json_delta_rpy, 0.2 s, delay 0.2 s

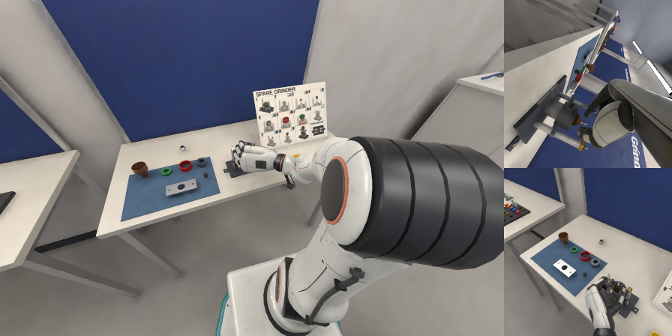R 583 29 116, 97 10 -21, -11 99 0, 13, tips 22 42 177, 22 91 178, 9 62 105, -14 57 93, -30 55 85. Camera 19 136 592, 68 -17 -72, -25 -97 0

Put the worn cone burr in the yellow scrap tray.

{"arm": {"position": {"x": 0.8, "y": 0.2, "z": -6.4}}}
